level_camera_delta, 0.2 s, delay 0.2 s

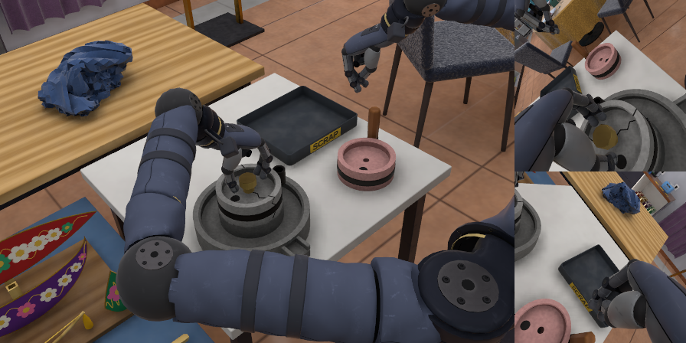R 165 584 942, 0 100 0, -88 0 47, 0, tips 15 56 119, 23 48 124, 5 39 119, -10 43 56, -22 42 51. L -69 651 751, 0 100 0, -78 0 -63, 45, tips 15 -17 124, 23 -77 125, 6 -77 125, -10 -40 66, -21 -39 59. Camera 785, -5 65 76, 100 8 0

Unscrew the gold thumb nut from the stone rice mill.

R500500500t507529478i495482490m499490493r500500500l500500500 L500500500500500500488t500494500i500507500m501508500r500500500l500500500
